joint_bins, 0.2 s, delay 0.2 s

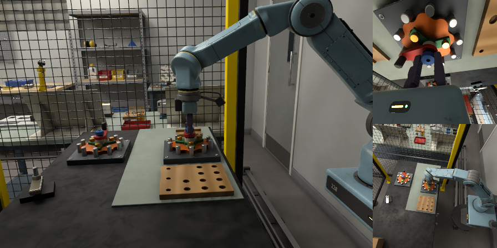R joints 1 38 -13 81 -11 73 -36, 635 -91 84, 0 0 -100, 1 100 0, 25. Torso joints 587. Base. Camera 683 694 318, -5 -96 -27, -100 6 -3

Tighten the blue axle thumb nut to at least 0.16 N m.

122 131 117 126 135 131 166 1 128 128 128 128
